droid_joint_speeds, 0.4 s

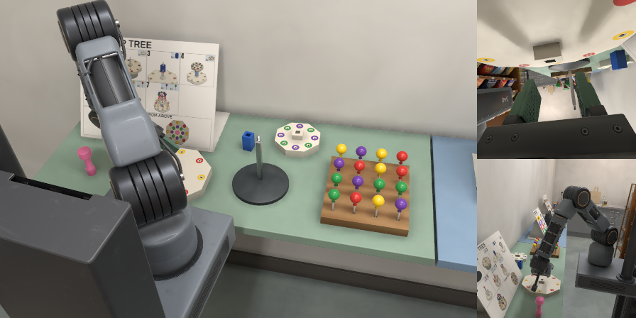R joints -45 45 112 -39 66 -20, 360 150 80, 6 -76 -65, 100 9 -1, 50. Torso joints 536. Base. Camera -426 -391 894, 68 30 -67, 35 -94 -6

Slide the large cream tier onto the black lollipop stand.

[-0.01, 0.17, -0.06, -0.02, -0.08, 0.08, 0.46, 0.000, 0.000, 0.000, 0.000]
